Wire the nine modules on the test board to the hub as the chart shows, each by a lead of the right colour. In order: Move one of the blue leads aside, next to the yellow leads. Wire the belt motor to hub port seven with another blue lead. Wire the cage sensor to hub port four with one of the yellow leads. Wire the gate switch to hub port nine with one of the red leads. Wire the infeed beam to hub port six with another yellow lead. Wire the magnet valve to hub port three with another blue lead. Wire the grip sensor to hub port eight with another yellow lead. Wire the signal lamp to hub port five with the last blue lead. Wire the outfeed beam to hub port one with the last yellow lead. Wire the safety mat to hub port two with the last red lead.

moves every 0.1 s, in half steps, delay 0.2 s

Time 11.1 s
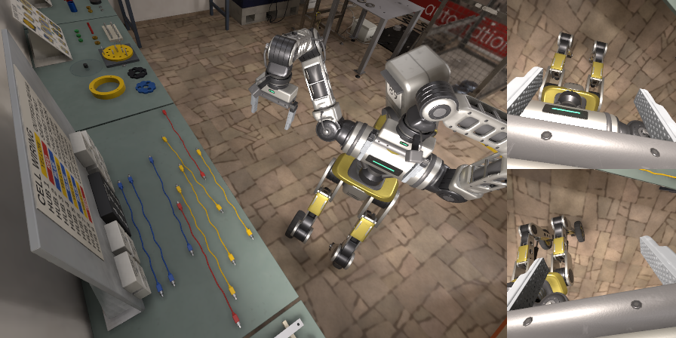C554 R523633395500600500417500555110e553604456 L594626347500600500417500555110e661593334

hold
L503506492500502502500
L509516483497504504500
L519530464493508507500
L529548444490512511500
L535560430490516513500
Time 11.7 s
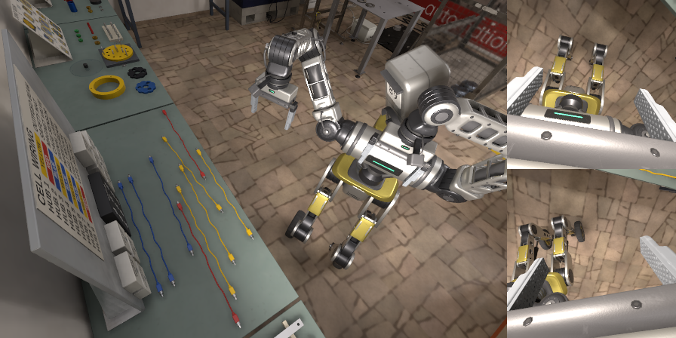C554 R523633395500600500417500555110e553604456 L595629344498600498418499557110e663593332

L537564425488518512500e569534431
L539564425486518514500
L539564425486518514500
L540564423488518514500
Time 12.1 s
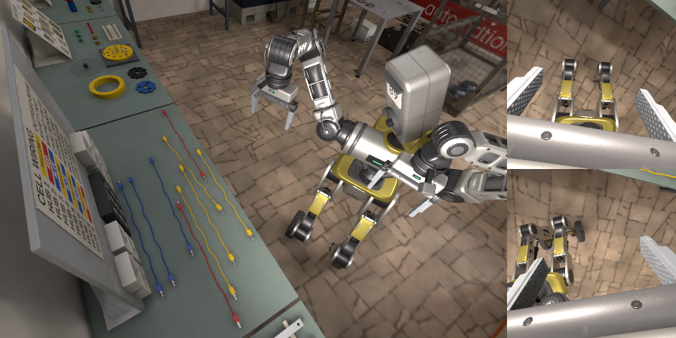C554 R523633395500600500417500555110e553604456 L603642329488599491426497567110e677597320

L538566423488518514500e575552459
L537566425488518514500e576556467
L539564427486518514500
L539564425486518514500
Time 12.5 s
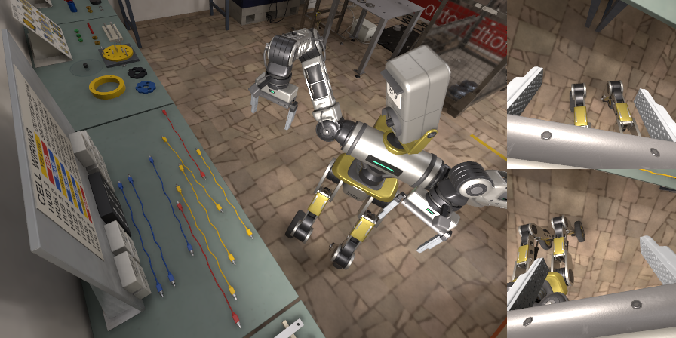C554 R523633395500600500417500555110e553604456 L611656312475595484436496577110e694608309

L539564425488516514500
L537562427488516512500
L537560431488516512500
L531548444490514511500e554562506
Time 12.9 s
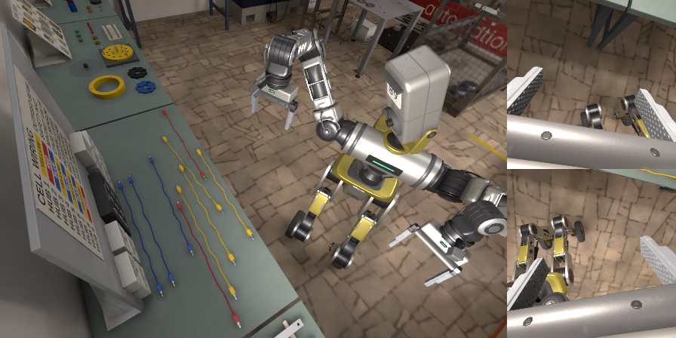C554 R523633395500600500417500555110e553604456 L620670296462590479447497585110e710624303

L520534461493508507500
L509516479495504503500
hold
hold
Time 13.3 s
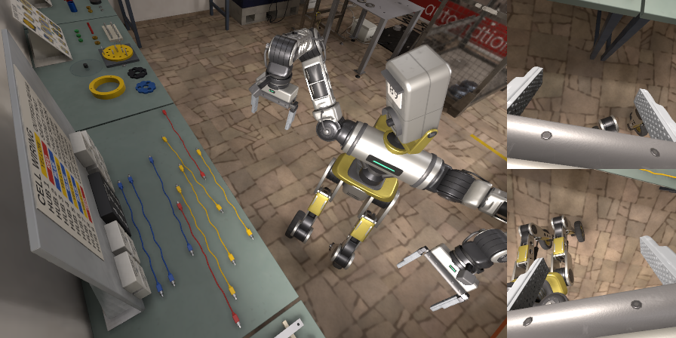C554 R523633395500600500417500555110e553603456 L625680285454586477455500589110e722638303

L500500500
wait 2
R498500500
R496500499500496502500
R492502499499492506500
R488504498499490508500e502500502
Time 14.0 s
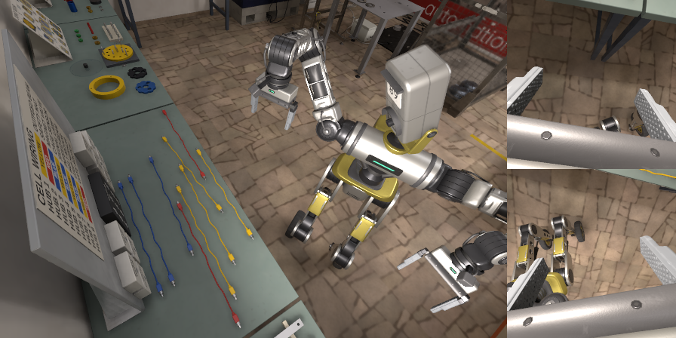C554 R523633395500600500417500555110e553604456 L625680285454586477455500589110e722639304

R482504497499488510500e504500501
R479502495498482512500e504500501
R474502496500478516500e502500502
R468502495499476518500e501500504
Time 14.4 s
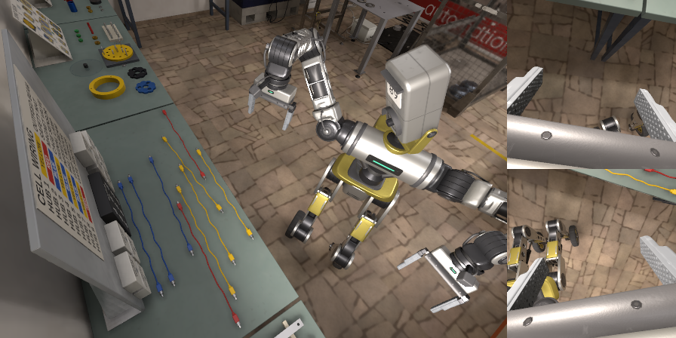C554 R520634394495600499413496549110e553604456 L625680285454586477455500589110e722639304

R464502495501472520500e501502504
R462500494503468523500e501502504
R458498494504464527500e503502505
R454494493506460529500e503502507
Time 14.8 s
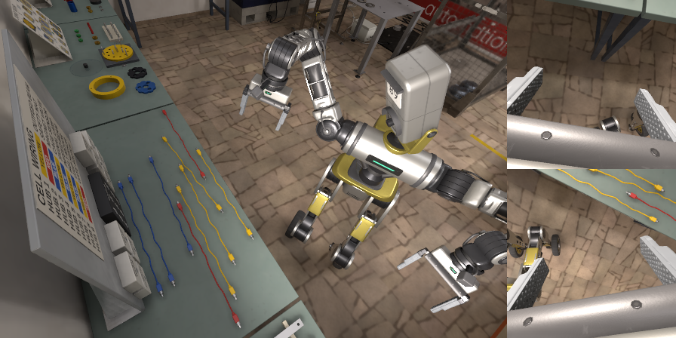C554 R514634393482598497407484532110e553604457 L625680285454586477455500589110e722639304

R452492495509458532500e503502507
R451488493513456534500e503502507
R449484492519452537500e503504505
R449480490522450540500e503504507
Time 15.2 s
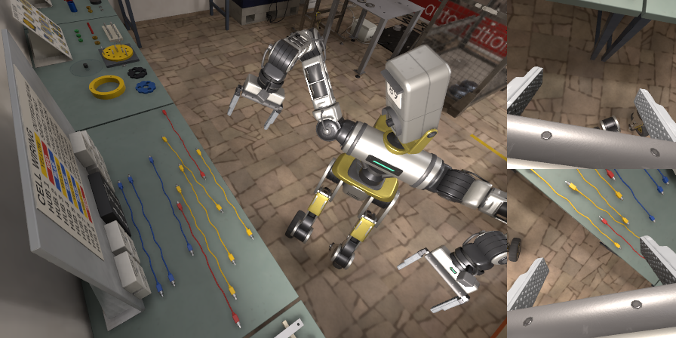C554 R504633392463593493407463503110e554604458 L625680285454586477455500589110e722639304

R449476490526448542500e503504508
R451470489532446543500e503502508
R453464487538444546500e505504507
R456460483543444551500e505504509
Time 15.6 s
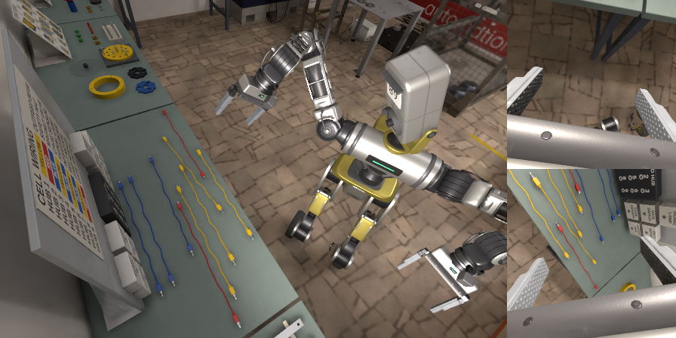C554 R493629390441580489428441463110e554605459 L625680285454586477455500589110e722639304

R458454482547444553500e505504509
R463446476552444558500e504504511
R470436471557446565500e504506511
R479426467564448572500e504506511
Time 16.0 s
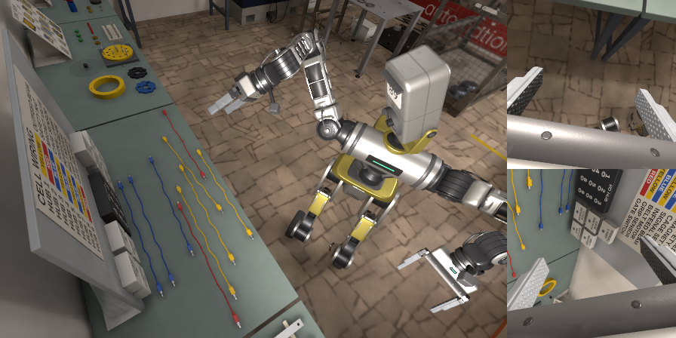C554 R483620386421558481476442422110e555606461 L625680285454586477455500589110e722639304

R487412462569450581500e504508513
R503400454568452589500e504508515
R521396451561456592500e504508515
R540398451553462591500e504510515
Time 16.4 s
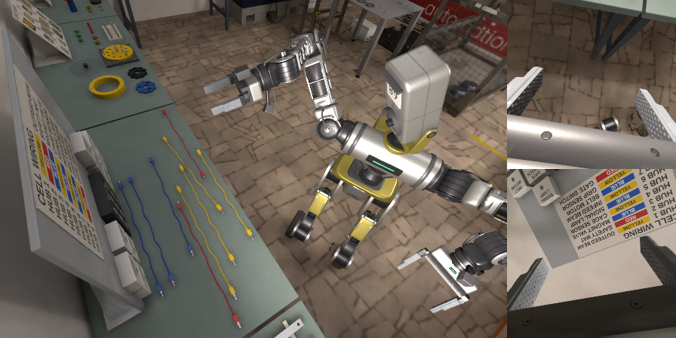C554 R478604379409523466532488406110e556607463 L625680285454586477455500589110e722639304

R553408453546466588500e504510513
R565420455542468583500e502510512
R573438460541472577500e500512512
R576458465540474573500e498512514
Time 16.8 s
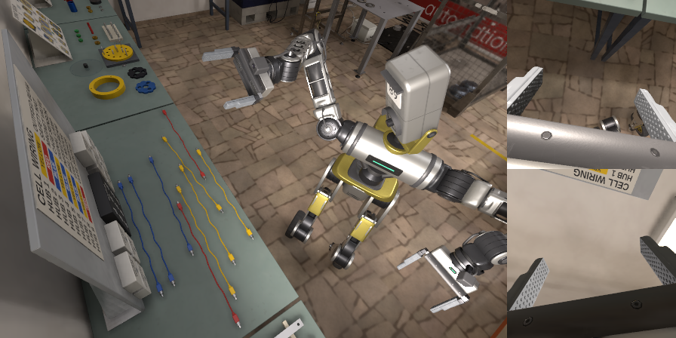C554 R485583368421483441543552427110e557608465 L625680285454586477455500589110e722639304

R574478466542476569500e498512512
R569498472545480567500e498512512
R560516477547482564500
R549532483550486560500
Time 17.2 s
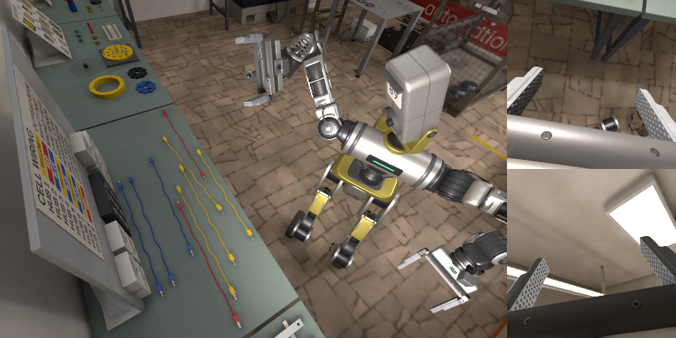C554 R502573360449469420515589456110e558610468 L625680285454586477455500589110e722639304

R538544491550492556500e501510510
R525554498551496552500
R509560505553500548500
R496562514552502546500e501508508
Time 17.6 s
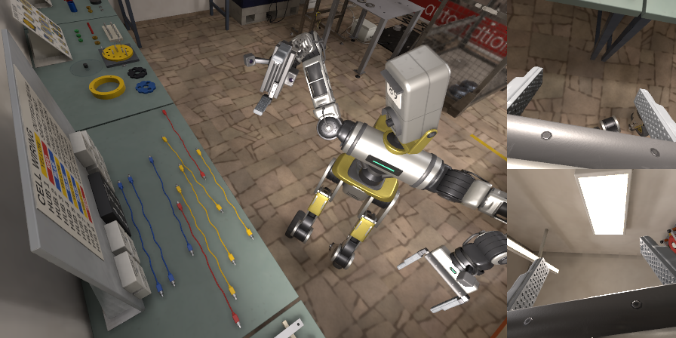C554 R513579357470483406474596491110e558612470 L625680285454586477455500589110e722639304

R487560522550506544500e495512509
R476556529549508540500e499510508
R468552536547512535500e503504505
R464546541544514531500e503504505
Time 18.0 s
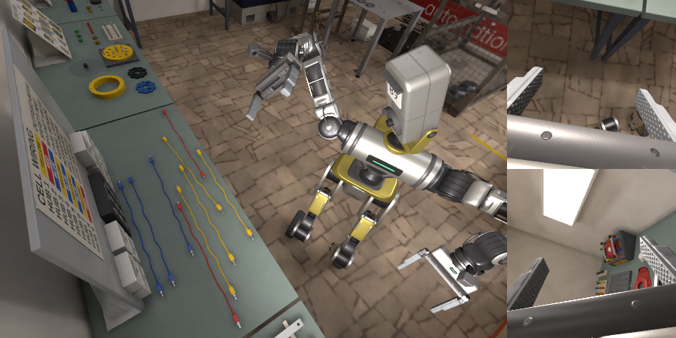C554 R513592359470509405442577526110e558614472 L625680285454586477455500589110e722639304

R461540545542516528500e501504504
R461534547539516526500e501504504
R461528547535516523500e501504504
R463522547531516521500e501504504
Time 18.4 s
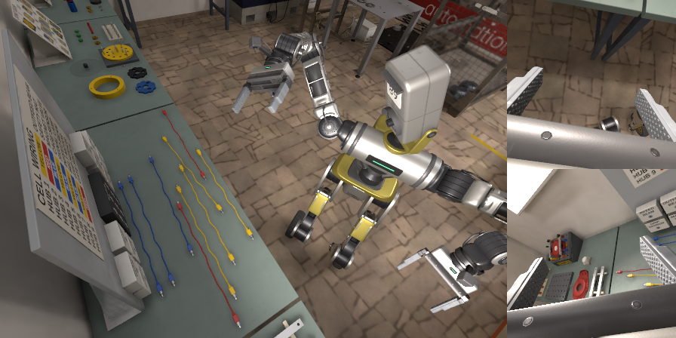C554 R505603368456531416430547554110e558616473 L625680285454586477455500589110e722639304

R465516547528516516500e502502502
R469512544526516514500e502502502
R474508541522514513500e502500500
R477506535519512511500e502500502
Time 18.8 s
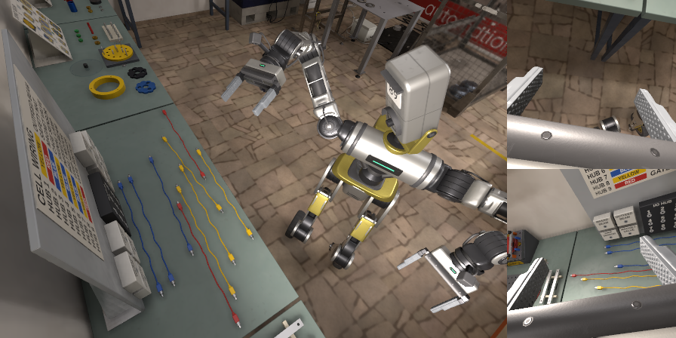C554 R497608378441541430432521570110e559617475 L625680285454586477455500589110e722639304

R481504532515512508500e502500502
R484502524511510508500e502502500
R489500517507506505500e502502500
R495500509506504503500
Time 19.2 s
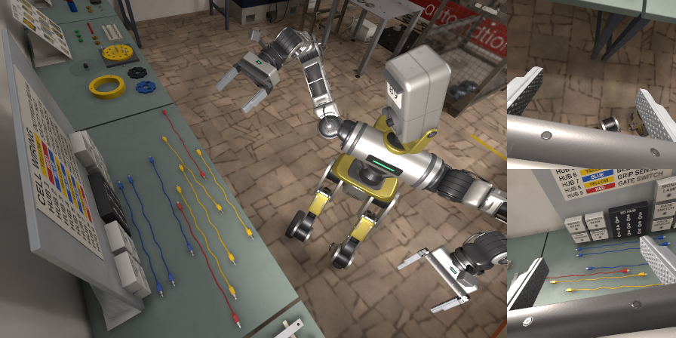C554 R492609386431545443438505578110e559617475 L625680285454586477455500589110e722639304

R497500504
hold
R500500500
hold
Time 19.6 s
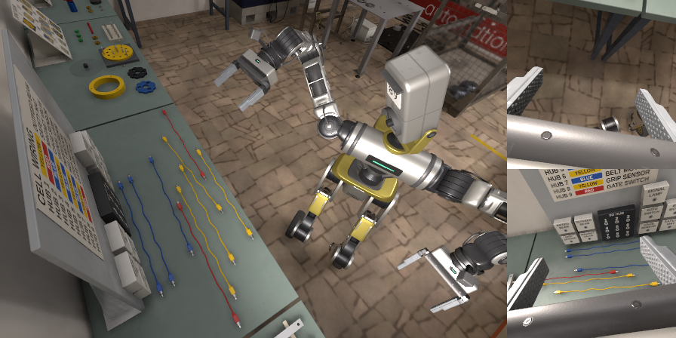C554 R490609389428545447441500580110e559617475 L625680285454586477455500589110e722639304

hold
R500502500
R497506504496500497500
R493512509493502493500
R490522515490504486500e486522510
R487532518488506482500e480530513
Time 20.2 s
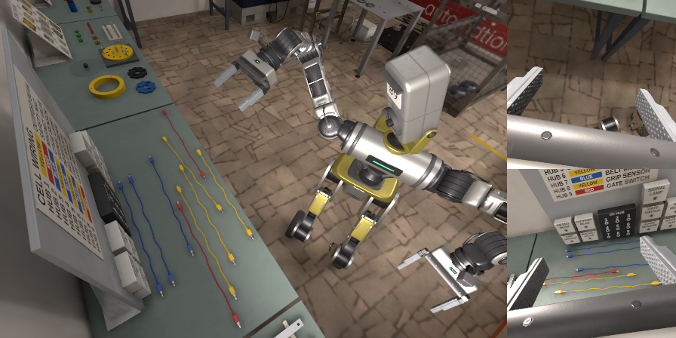C554 R490610390429545446441502580110e559618475 L625680285454586477455500589110e722639304

R485542520485506478500e478538515
R483550518483506475500e474546514
R484558512482504471500e468552513
R488566502481504465500e462556509
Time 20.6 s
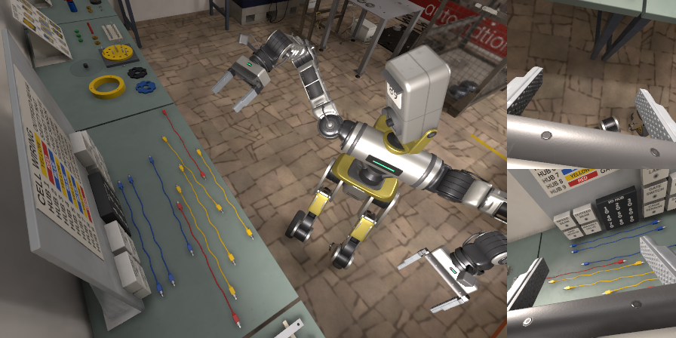C554 R487618393434550444445519582110e555624478 L625680285454586477455500589110e722639304

R493574493480502461500e459562504
R501578480480500461500e454568497
R510580463482496459500e449568488
R520578448486494458500e443566475
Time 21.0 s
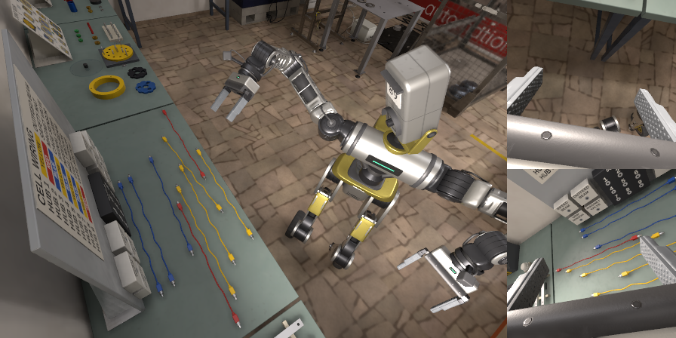C554 R485633393447557437455544578110e547637480 L625680285454586477455500589110e722639304

R530572434490492458500e440560465
R544564424496488459500e438554454
R557556415500484462500e438540442
R568546409505482466500e439530434
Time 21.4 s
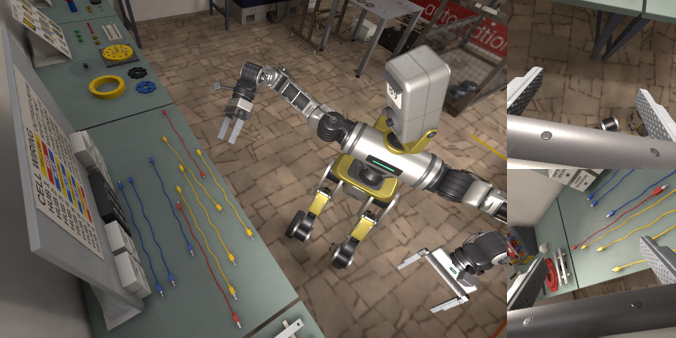C554 R490649381470564429469563571110e536651475 L625680285454586477455500589110e722639304

R576538410510482471500e442518425
R583528415516484476500e448508415
R588520422518484485500e454490414 Le500496502
R589514432523486493500e464472416
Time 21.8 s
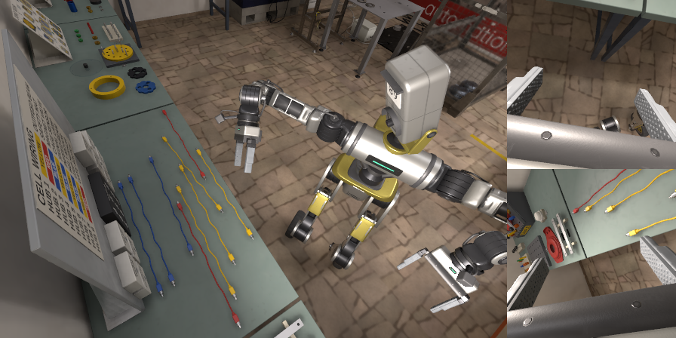C554 R505658362495572431476566571110e523658461 L625680285454586477455500589110e722639304

R594510441529486498500e469456408
R584508452529492506500e482440416
R567506470529498512500e493438426
R557502482528502518500e504428434
